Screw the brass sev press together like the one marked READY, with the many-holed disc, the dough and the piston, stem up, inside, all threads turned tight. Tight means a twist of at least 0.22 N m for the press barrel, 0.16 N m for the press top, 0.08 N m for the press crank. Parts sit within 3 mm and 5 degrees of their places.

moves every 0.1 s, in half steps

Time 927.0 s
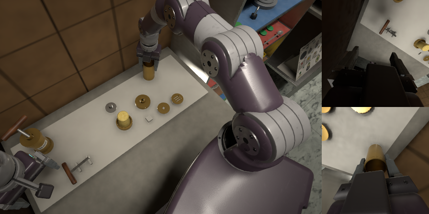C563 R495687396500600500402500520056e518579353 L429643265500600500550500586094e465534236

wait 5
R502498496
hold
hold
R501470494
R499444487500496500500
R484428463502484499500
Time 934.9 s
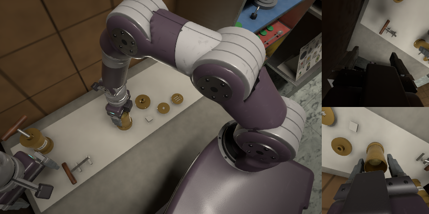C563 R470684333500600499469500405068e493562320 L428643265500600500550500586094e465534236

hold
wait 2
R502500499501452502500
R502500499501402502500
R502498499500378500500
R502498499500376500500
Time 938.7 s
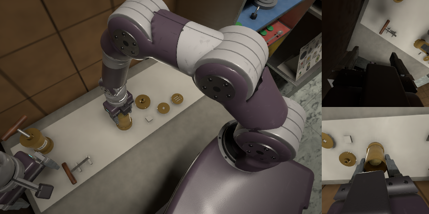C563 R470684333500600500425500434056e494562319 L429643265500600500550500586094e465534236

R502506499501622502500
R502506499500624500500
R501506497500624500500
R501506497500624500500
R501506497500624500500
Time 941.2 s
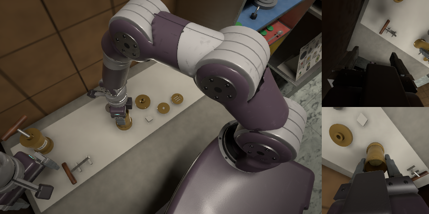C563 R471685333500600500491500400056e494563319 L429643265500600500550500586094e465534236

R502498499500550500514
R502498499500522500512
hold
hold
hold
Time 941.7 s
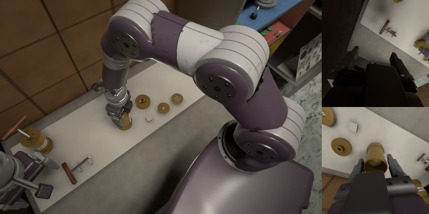C563 R471685333500600500469500405068e494563319 L428643265500600500550500586094e465534236

hold
hold
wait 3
R503500501
hold
hold
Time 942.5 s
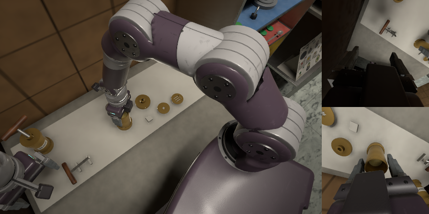C563 R471685333500600500469500405068e494563320 L429643265500600500550500586094e465534236

hold
R502480499
R500458500
R498430501501498502500
R495416503500490500468
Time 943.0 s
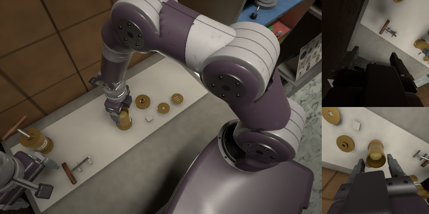C563 R470675334499600500470500405068e496556318 L428643265500600500550500586094e465534236

R485428517500468500500
R469452533499442498500
R455482552499416498500
R445504563500402500500
R452522559500410500500
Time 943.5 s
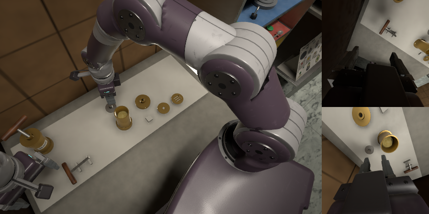C563 R460668345500600500533500406036e497555321 L428643265500600500550500586094e465534236

R462534545500426500500
R476552529501450502500
R488564515501472502500
R496558505501488502500
R500542500
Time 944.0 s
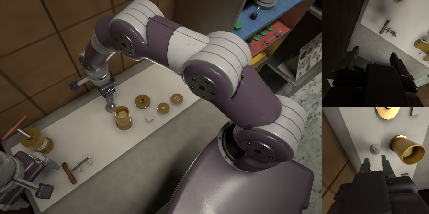C563 R455681351501600499562499422036e493570326 L429643265500600500550500586094e465534236

R502522499
hold
R503500498
hold
hold
hold
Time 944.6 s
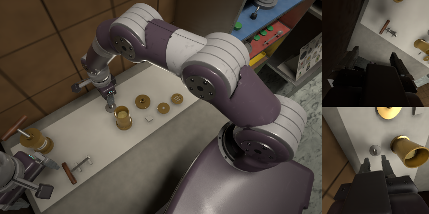C563 R455683351500600500562500422036e492572326 L429643265500600500550500586094e465534236

R502506499
R502518499
R502536499
R502550499e488542507 Le500502500
R502552499
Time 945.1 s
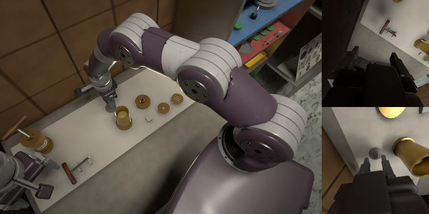C563 R455692351500600499562499422036e491578327 L429643265500600500550500586094e465534236

R502544499
R501530497
R501518497
hold
hold
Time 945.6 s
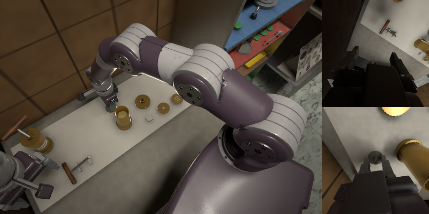C563 R455698351500600500562500421036e490585327 L429643265500600500550500586094e465534236

R502498499
R502500499500500500471
hold
R501498497
hold
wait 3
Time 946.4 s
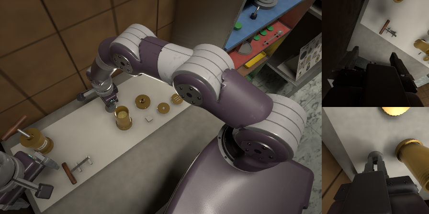C563 R455698351500600500562500422015e490585327 L428643265500600500550500586094e465534236

R502480499
R502460499
R502430499
R503408498
R502396499
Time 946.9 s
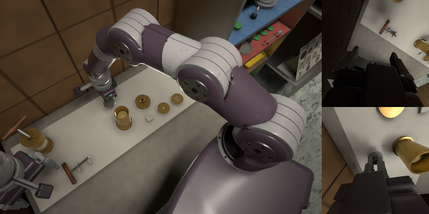C563 R455689351500600500562500422015e491574327 L428643265500600500550500586094e465534236

R505396497499498498500
R510404489499490498500
R516416480499480498500
R528434469499464498500
R542452455500448500500
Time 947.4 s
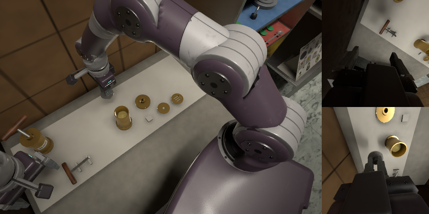C563 R458663348500600500573500431015e496553322 L428643265500600500550500586094e465534236

R559476435500428500500
R565496426499418498500
R552516439499434498500
R532530464499460498500
R514524484499482498500
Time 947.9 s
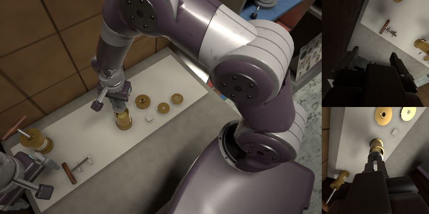C563 R470664334500600500598500480015e500546316 L429643265500600500550500586094e465534236

hold
hold
hold
hold
hold
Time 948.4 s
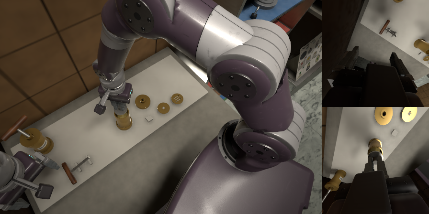C563 R471665333500600500598500482015e500546316 L429643265500600500550500586094e465534236

R502516499
R502536499
R503548498
R503548498
R502538496
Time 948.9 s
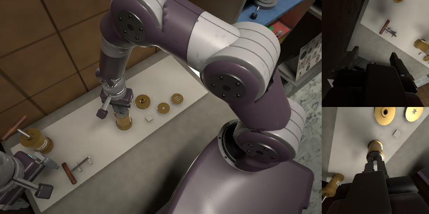C563 R471673333501600500598499482015e496554318 L428643265500600500550500586094e465534236

R502528496
R503516498
R503508498500500500514
R501502497500500500505
hold
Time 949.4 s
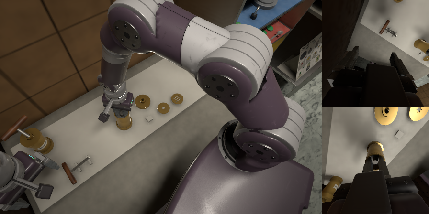C563 R471679333500600500598500482020e495558319 L429643265500600500550500586094e465534236

hold
hold
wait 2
R502478499
R503458501500498500500
R509442506500488500500
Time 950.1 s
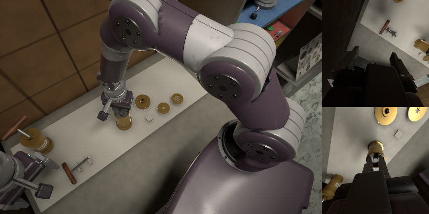C563 R471675333500600500599500483020e496554318 L428643265500600500550500586094e465534236

R515438517500472500540
R527458532500448500540
R538484549499424498540
R546502559499410498524
R548508562500404500500
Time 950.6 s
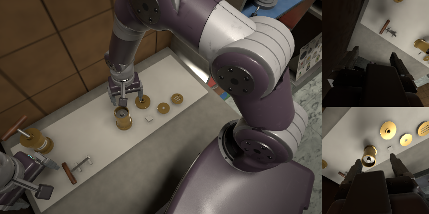C563 R478667343500600499594500534084e504548323 L429643265500600500550500586094e465534236

R549510559502406499500
R547512556502408499500
R539522547502422499500
R531536538502438499500
R520552525502460499500
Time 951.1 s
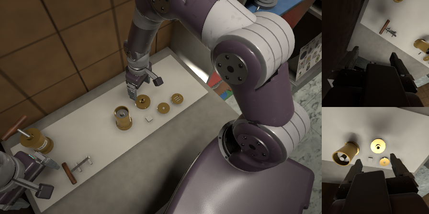C563 R488673357500600500546500589084e509553334 L429643265500600500550500586094e465534236

R511562514501478502500
R505554504501492502500
R502538499
R501518497502500499500
R501504497
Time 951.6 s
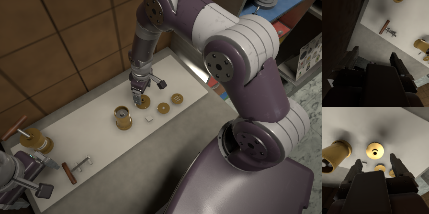C563 R489685359500600500537500593084e508563338 L429643265500600500550500586094e465534236

hold
hold
R501510497
R501522497
R501540497
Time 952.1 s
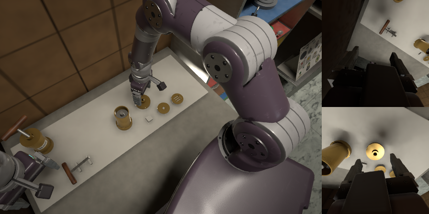C563 R489687359500600500537500593084e507565338 L429643265500600500550500586094e465534236

R501554497
R502558496
R501550497
R501536497
R501522497
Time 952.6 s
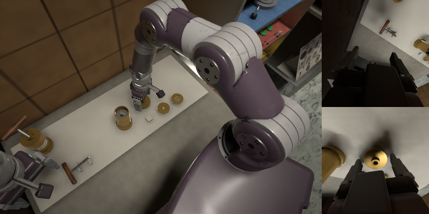C563 R489700358501600500537500593084e505577340 L429643265500600500550500586094e465534236

R502508499
hold
hold
R501498497500500500472
hold
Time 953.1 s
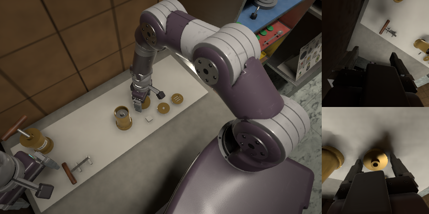C563 R489702358500600500537500593070e505579340 L429643265500600500550500586094e465534236

hold
hold
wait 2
R502480499
R501460497
R499430498501498502500
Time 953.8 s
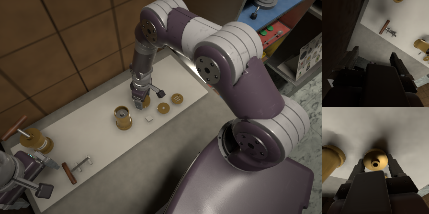C563 R489698359500600500537500593068e506575340 L428643265500600500550500586094e465534236

R500410496500496500500
R497404492500486500500
R495414489499472498500
R490430485499454498500
R486446481499440498500
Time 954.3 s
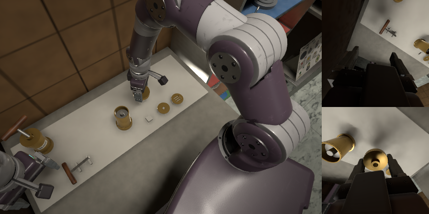C563 R488677357500600500518500598068e508556335 L429643265500600500550500586094e465534236

R483462473500420500500
R480472468500406500500
R478480464500398500500
R476482465500394500500
R476484465500392500500
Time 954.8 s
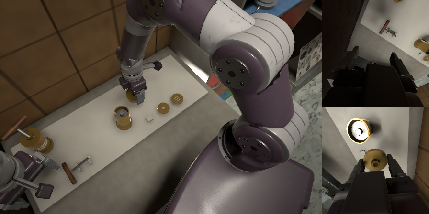C563 R483671350500600500447500585068e506550328 L429643265500600500550500586094e465534236

R476484465498392501500
R475484464498392501500
R475484464500392500500
R477484463500392500500
R477484463500392500500
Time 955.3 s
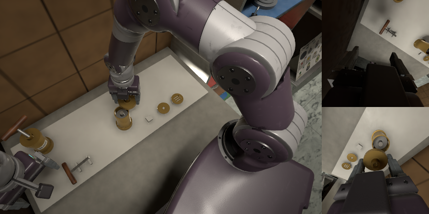C563 R476667340500600500400500493068e502548321 L429643265500600500550500586094e465534236

R476484465498392501500
R477488467498398501500
R484506475498426501500
R492524484500458500500
R497522492501482502500
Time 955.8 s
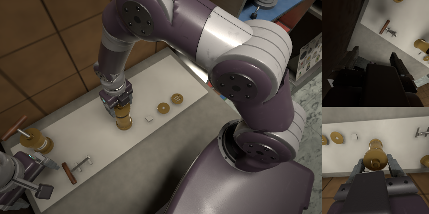C563 R471668333501600500432500427068e499549316 L429643265500600500550500586094e465534236

hold
hold
hold
R502514499
R498532501
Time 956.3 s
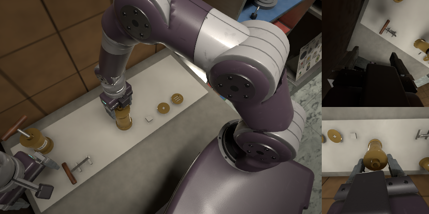C563 R471670333500600500433500425068e498550317 L429643265500600500550500586094e465534236

R498534501
R500524500500500500500
R503514498
R503508498
hold
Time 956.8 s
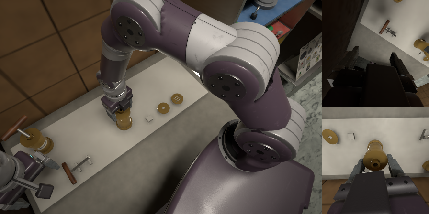C563 R470676333500600500433500426068e496555318 L429643265500600500550500586094e465534236

hold
hold
hold
R502506499500548500500 L520510506504520507500
R502506499500598500500 L545526515510540513492
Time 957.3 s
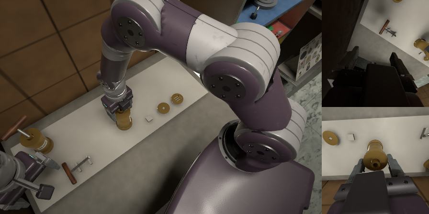C563 R470676333500600500425500434068e496555318 L430644266499600501555500584094e466534236

R502506499500622500500 L575542526516542518500
R502506499500624500500 L594554533521536522500
R502506499500624500500 L603560537525532525500
R502506499500624500500 L604560539529532524500
R502506499500624500500 L598558547530532521500
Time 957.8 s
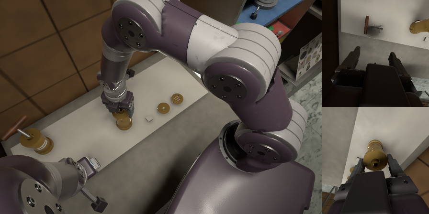C563 R470676333500600500407500537068e496556318 L452658274482596522579500561086e476537243

R502506499500624500500e500506500 L592558560532532520500e535562563
R502506499498624501500e493504504 L573560572534532517500e517540539
R502506499498622501500 L556558583535528514500e524588561
R502504499500624500500 L539558596535522514500e518596567
R500504500499624498500 L526558606535518514500
